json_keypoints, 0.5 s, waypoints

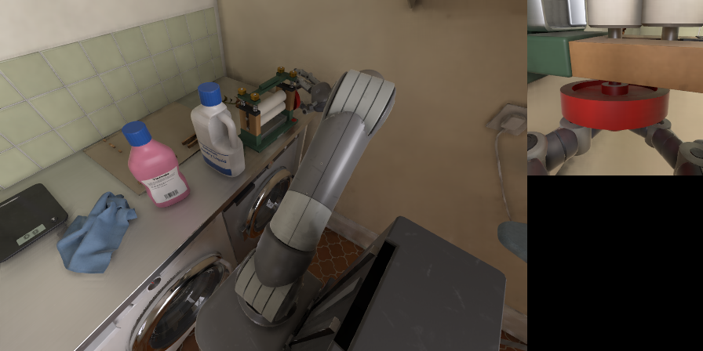R 444 -632 84, 94 -5 -33, 33 -4 94, 18, tips 0 -22 174, 30 95 177, 0 19 178, -30 95 176. Base. Head -49 49. Camera -9 98 542, 43 -49 -76, -75 -66 0
{"arm": {"points": [331.3, -626.9, 123.4, 438.1, -631.8, 65.7, 450.6, -633.2, 101.3], "thumb": [0.0, -21.9, 174.1], "index": [30.3, 94.8, 176.7], "middle": [0.0, 19.1, 177.8], "ring": [-30.3, 95.0, 176.0]}, "base": [0.0, 0.0, 0.000], "head": [-0.849, 0.860]}

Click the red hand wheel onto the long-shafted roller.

{"arm": {"points": [337.8, -653.8, 120.8, 445.5, -632.8, 71.2, 453.0, -633.8, 91.8], "thumb": [0.0, 4.1, 162.4], "middle": [0.0, -23.8, 152.9], "ring": [-30.3, 94.9, 176.0]}, "base": [0.1, 0.0, -0.001], "head": [-0.847, 0.861]}
